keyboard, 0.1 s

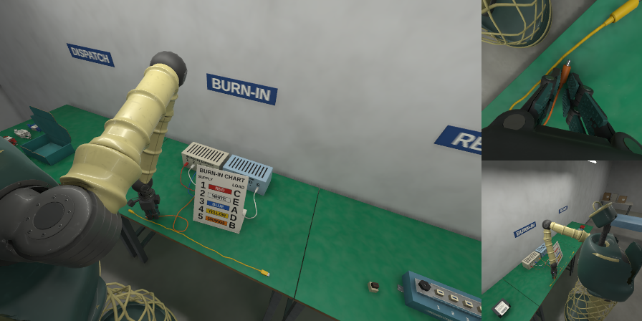R -390 927 641, 0 100 0, -15 0 99, 15. Base. Camera 945, 3 65 76, 100 -5 0

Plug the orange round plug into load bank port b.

> x15
